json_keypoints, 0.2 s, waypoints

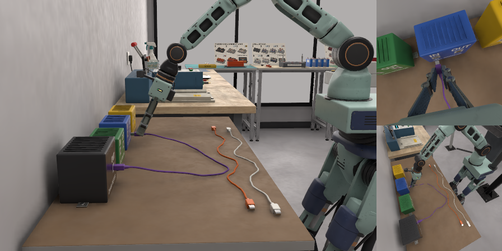R 714 -34 927, 42 0 -91, 0 -100 0, 16. Base. Camera 607 1280 1244, -4 -97 -23, -100 4 0
{"arm": {"points": [662.8, -34.6, 1036.0, 713.7, -16.6, 927.3, 713.7, -52.4, 927.3]}, "base": [0.0, 0.0, 0.000]}

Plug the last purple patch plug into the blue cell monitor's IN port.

{"arm": {"points": [667.8, -34.7, 1036.0, 718.6, -24.6, 927.3, 718.6, -44.6, 927.3]}, "base": [-0.1, 0.0, 0.000]}
